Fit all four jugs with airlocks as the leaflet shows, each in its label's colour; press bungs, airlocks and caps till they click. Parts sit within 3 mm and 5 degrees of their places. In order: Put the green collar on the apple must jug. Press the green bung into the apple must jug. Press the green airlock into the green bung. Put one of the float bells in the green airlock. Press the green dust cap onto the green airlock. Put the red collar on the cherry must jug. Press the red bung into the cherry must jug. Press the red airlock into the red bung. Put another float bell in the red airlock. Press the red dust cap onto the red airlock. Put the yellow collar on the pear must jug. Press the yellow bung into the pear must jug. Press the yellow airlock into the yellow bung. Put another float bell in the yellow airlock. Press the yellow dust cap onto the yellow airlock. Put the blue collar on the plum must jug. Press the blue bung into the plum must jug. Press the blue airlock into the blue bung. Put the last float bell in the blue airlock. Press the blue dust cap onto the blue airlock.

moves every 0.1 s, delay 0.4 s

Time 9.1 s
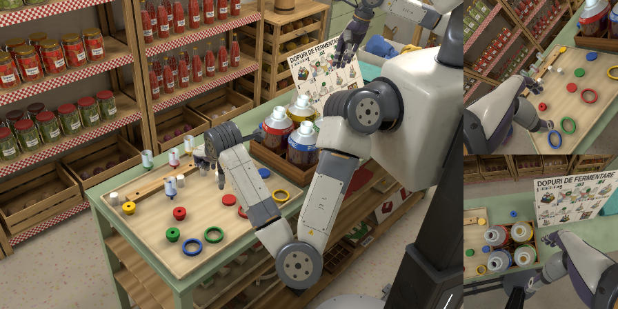C537 R598652583477576439490561579096t515488623i521606624m504606625r487607622l472604602e688623568 L491688472500600500537500407071t515496624i524410626m506410625r490460566l479461559e541681393

R526522519486508502500 L500532492
R526521519485508502500 L500534496
R524520518486507502500 L499534498
R522518516488506502500 L499530500
R518515513490505501500 L499524501
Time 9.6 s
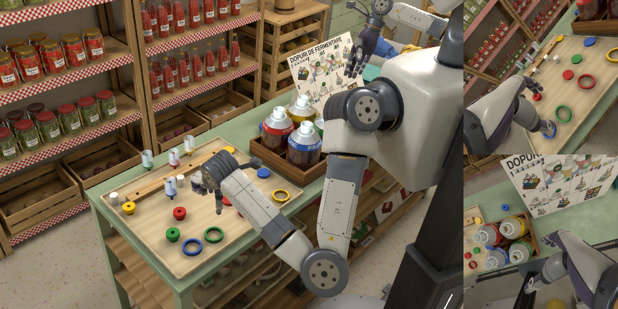C537 R611662593465557426496578562096t515488623i521606624m504606625r487607622l472604602e696630565 L490703464500600500537500407071t515496624i524410626m506410625r490460566l479461559e553682390

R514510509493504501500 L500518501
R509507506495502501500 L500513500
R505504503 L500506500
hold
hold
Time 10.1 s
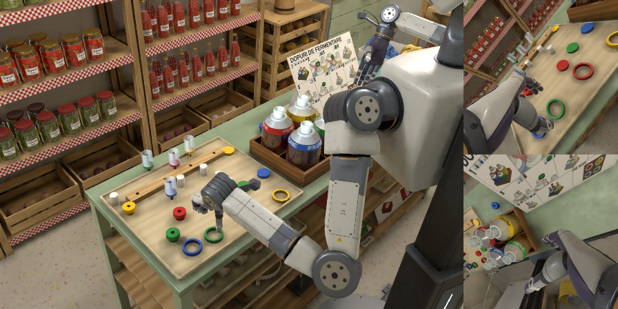C537 R622670600454537420499590543096t515488623i521606624m504606625r487607622l472604602e698635564 L489718463500600500537500407071t515496624i524410626m506410625r490460566l479461559e560684391

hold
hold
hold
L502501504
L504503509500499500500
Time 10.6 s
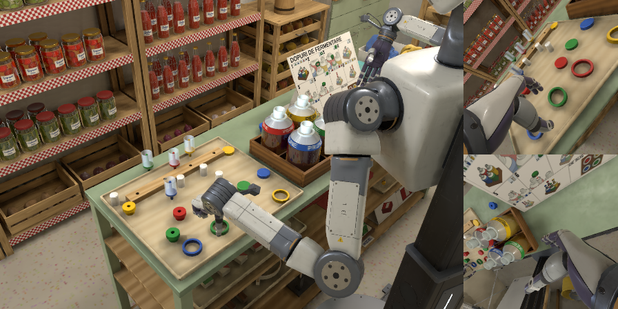C537 R625672602452533419498592539096t515488623i521606624m504606625r487607622l472604602e697636564 L489722463500600500537500407071t515496624i524410626m506410625r490460566l479461559e561685392

L507504514
L509506518
L510508522
L510512524e501506510
L508516517e498500501
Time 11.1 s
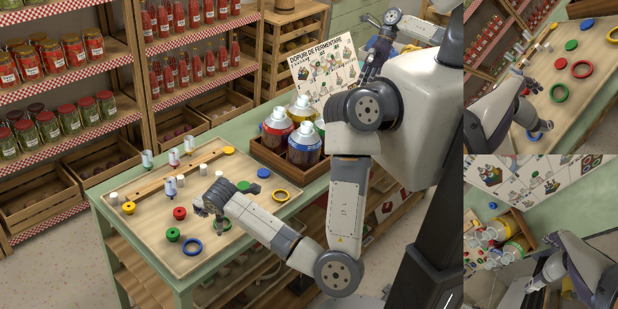C537 R625672602452533419498592539096t515488623i521606624m504606625r487607622l472604602e697636564 L490722464500600500538500407071t515496624i524410626m506410625r490460566l479461559e561685393

L504518507
L502517501
L501513500
L500507500
hold
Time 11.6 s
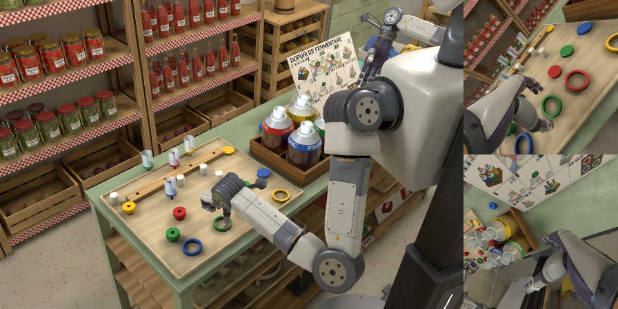C537 R625672602452533419498592539096t515488623i521606624m504606625r487607622l472604602e697636564 L495727474500600500538500407071t515496624i524410626m506410625r490460566l479461559e561688397

L500500500
hold
hold
hold
L500501500
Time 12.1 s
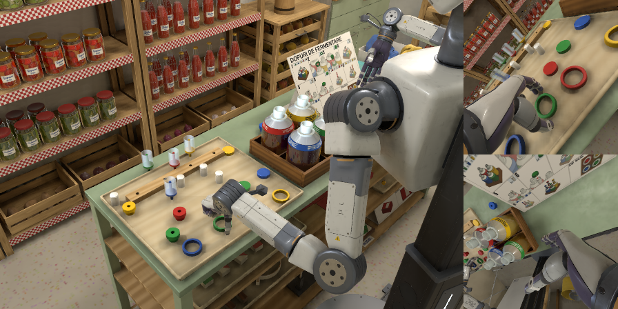C537 R625672602452533419498592539096t515488623i521606624m504606625r487607622l472604602e697636564 L495733475500600500538500407071t515496624i524410626m506410625r490460566l479461559e562688397

L500502500
L500503500
hold
L500502500
L500502500
L500503500
hold
L500502500
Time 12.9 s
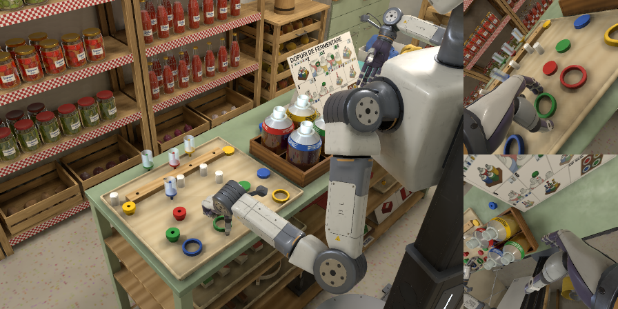C537 R625672602452533419498592539096t515488623i521606624m504606625r487607622l472604602e697636564 L495734474500600500538500407071t515496624i524410626m506410625r490460566l479461559e562688397

L500500500m501499500
hold
hold
hold
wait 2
Lt500495500i500504500m500505500
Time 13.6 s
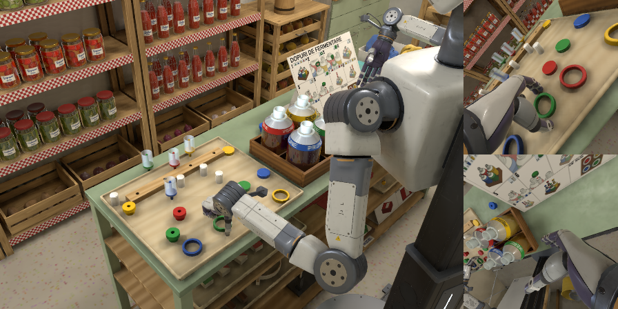C537 R625672602452533419498592539096t515488623i521606624m504606625r487607622l472604602e697636564 L495734475500600500538500407071t515496624i524410626m507410625r490460566l479461559e563688397

L500500499
Lt500495500i500504500
Lt500495500i500505500m500505500
Lt500495500m500505500
Li500505500m500505500
Lt500496500i500505500m500505500
Lt500496500i500505500m500505500
Lt500501500i500499500m500505500
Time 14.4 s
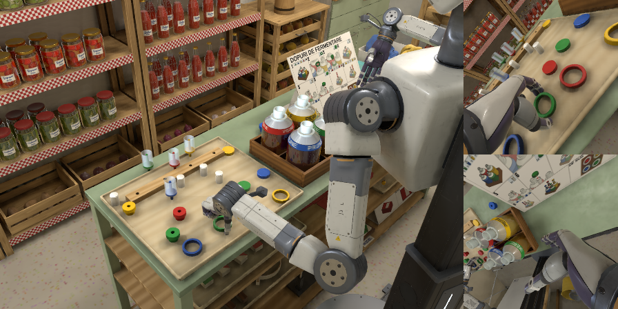C537 R625672602452533419498592539096t515488623i521606624m504606625r487607622l472604602e697636564 L495734474500600500538500407059t515490624i524416626m507416625r490460566l479461559e563688397

Lt500493500i500502500m500502500
Lt501485498i499506499m500505499r500500497l500499498
Lt501477497i499510499m499508498l501500497
Lt501479497r500500497
Lt501479497i499512499m500511498r500500497l501499498
Lr500500497l500500498
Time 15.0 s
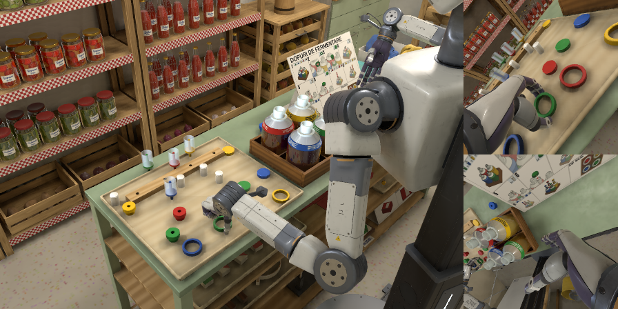C537 R625672602452533419498592539096t515488623i521606624m504606625r487607622l472604602e697636564 L495734474500600500538500407054t515489624i524419626m507421625r490460566l479461559e563688397

Ll500500498
Lt501479496r500500497l500500498
L500500500
Lr500499497l500499498
L500499500
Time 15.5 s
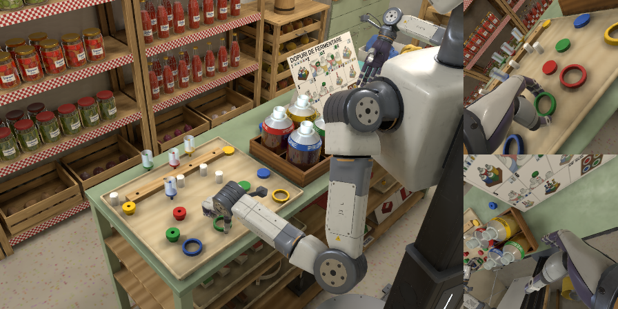C537 R625672602452533419498592539096t515488623i521606624m504606625r487607622l472604602e697636564 L495734474500600500538500407050t515486625i524420626m507421625r490460561l479461555e563688397

L500494500
L500487500r499499499l500499499
L499479501
L499472502
L501466506r500498499l500499499
L503462510
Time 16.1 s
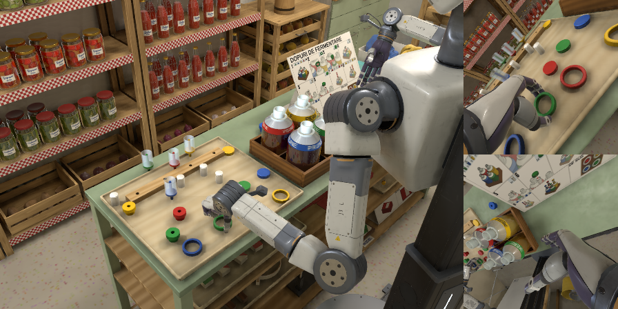C537 R625672602452533419498592539096t515488623i521606624m504606625r487607622l472604602e697636564 L495733474500600500538500407050t515486624i524420626m507421625r491460557l479460552e562688396

L506464519500501500500
L509467528500503500500
L511472536e474509523
L511474540500503499500
L512475541500504499500
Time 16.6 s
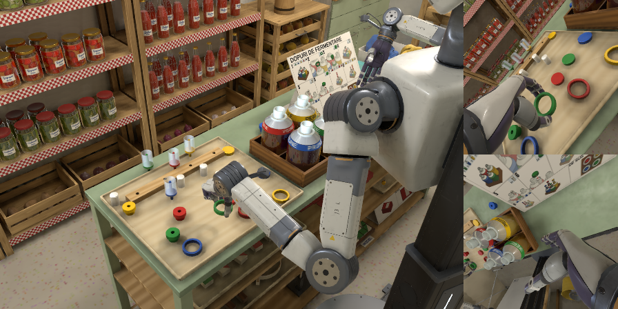C537 R625672602452533419498592539096t515488623i521606624m504606625r487607622l472604602e697636564 L496717477499600500538500407050t515486624i524420626m507421625r490457556l478458551e558687395

L512475539500504500500
L513475538500503500500
L513476539500503500500e473505539
L512476541500504500500
L512475541501504499500
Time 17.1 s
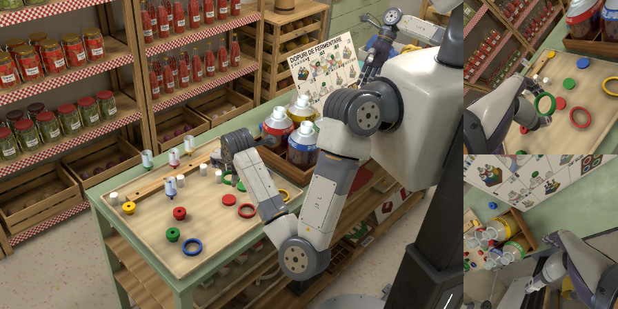C537 R625672602452533419498592539096t515488623i521606624m504606625r487607622l472604602e697636564 L502703496500600500532500405050t515486624i524420626m507421625r490457556l478458551e544690406

L513474540501503499500
L515475538500503500500
L518478536500504500500
L523481533500504500500
L532486530501505500500e501500539
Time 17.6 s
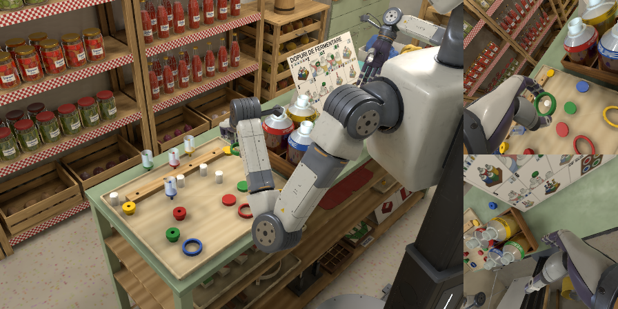C537 R625672602452534419499592539096t515488623i521606624m504606625r487607622l472604602e697636564 L509691516500600500527500404050t515486624i524420626m507421625r490457556l478458551e530692427

L538489527501505500500
L541492524500505499500
L541493524500505500500
L542493524500505500500
L542492524500505500500
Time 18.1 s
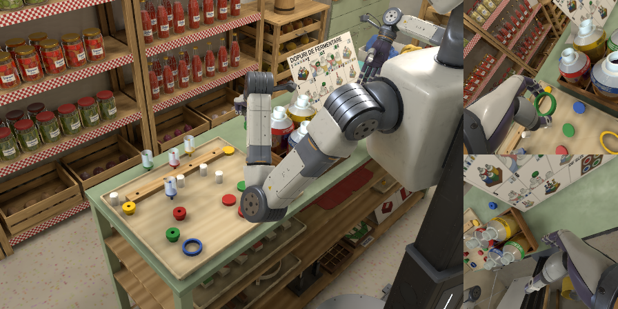C537 R625672602452534419499592539096t515488623i521606624m504606625r487607622l472604602e697636564 L521681532500600500520500402050t515486624i524420626m507421625r490457556l478458551e524690449

L543491524501505499500
L543492524501505499500
L544493524500505500500e513493532
L542494523500505500500e505488530
L542496521e498485526
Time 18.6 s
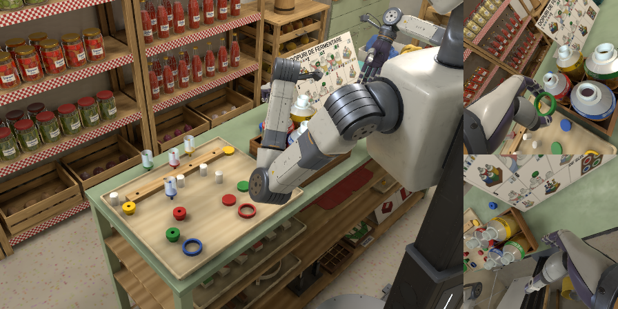C537 R625672602452534419498592539096t515488623i521606624m504606625r487607622l472604602e697636564 L542677544500600500512500401050t515486624i524420626m507421625r490457556l478458551e529690466

L541499520e497485525
L542500520e495481526
L543501520500501499500e494478528
L543503518e496477527
L540507517e500480525
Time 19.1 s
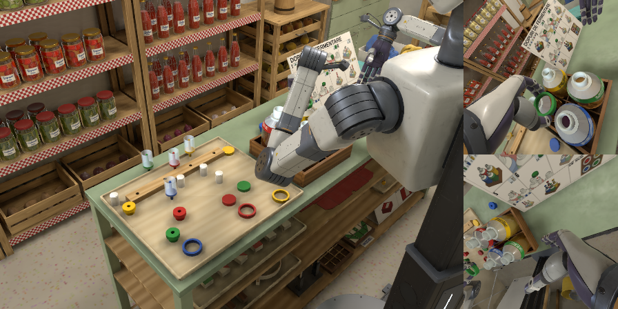C537 R625672602452533419498592539096t515488623i521606624m504606625r487607622l472604602e697636564 L564674555500600500505500400050t515486624i524420626m507421625r490457556l478458551e534685481

L530512512e498485516
L517518507e494491506
L508519503
L502516501
L501509500
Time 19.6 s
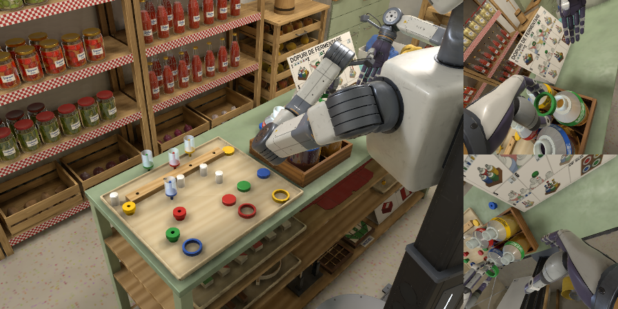C537 R625672602452533419498592539096t515488623i521606624m504606625r487607622l472604602e697636564 L585676564500600500504500400050t515486624i524420626m507422625r490457556l478458551e533675495

L500504500
hold
hold
hold
L500501499
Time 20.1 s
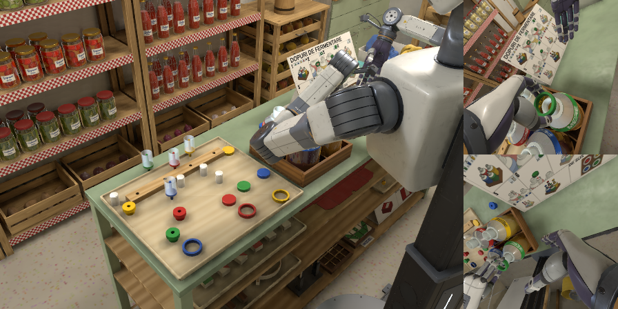C537 R625672602452533419498592539096t515488623i521606624m504606625r487607622l472604602e697636564 L588684565501600500504500400050t515486624i524420626m507422625r490457556l478458551e531674495

L500502498
L500504498500500501500
L500505499
L500506500
L500506500
L500506500
L500506500
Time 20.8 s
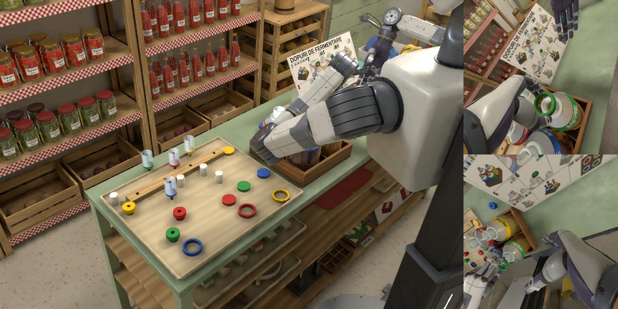C537 R625672602452533419498592539096t515488623i521606624m504606625r487607622l472604602e697636564 L588685564500600500504500400050t515486624i524420626m507422625r490457556l478458551e531675494

L500506500
L500506500
L500506500
L500507500
L500507500
